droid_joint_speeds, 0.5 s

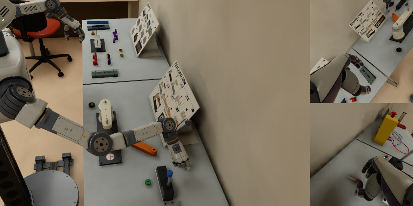R joints 49 26 -33 48 0 -81 114, 697 -473 36, 34 -6 -94, -17 -99 0, 14, tips 17 26 106, 17 68 108, 6 43 74, -10 41 66, -21 39 60. L joints 89 98 -77 116 107 -66 -18, 421 410 305, 0 0 -100, -82 58 0, 65, tips 15 -7 125, 24 -87 126, 7 -87 126, -10 -41 66, -22 -39 60. Torso joints 731. Base. Camera 146 -1116 1119, 37 66 -65, 90 -44 6

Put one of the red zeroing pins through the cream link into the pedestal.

[-0.02, -0.05, -0.01, -0.14, -0.03, 0.12, 0.05, 0.85, 0.000, 0.000, 0.000, 0.000, 0.000, 0.000, 0.000, 0.000, 0.000, 0.000, 0.000, 0.000, 0.000, 0.000, 0.000, 0.00, 0.00, 0.00, 0.00, 0.00, 0.00, 0.00, 0.33, 0.000, 0.000, 0.000, 0.000, 0.000, 0.000, 0.000, 0.000, 0.000, 0.000, 0.000, 0.000, 0.000, 0.000, 0.000, 0.000, 0.000, 0.000, 0.000]
